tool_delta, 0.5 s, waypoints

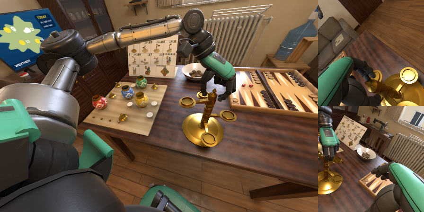R 434 130 133, -36 92 13, -12 -19 98, 96, tips 15 -12 123, 21 106 124, 4 106 125, -13 107 122, -28 104 102. L 159 258 283, -1 100 0, -89 -1 46, 36, tips 15 -22 124, 24 -72 125, 6 -72 126, -10 -40 66, -21 -39 59. Base. Head 35 37. Camera 476, -8 72 69, 99 11 0

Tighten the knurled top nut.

R500500500t500500500 L501500500501500388501t500501500i501501500r500500500l501500500 B500500500
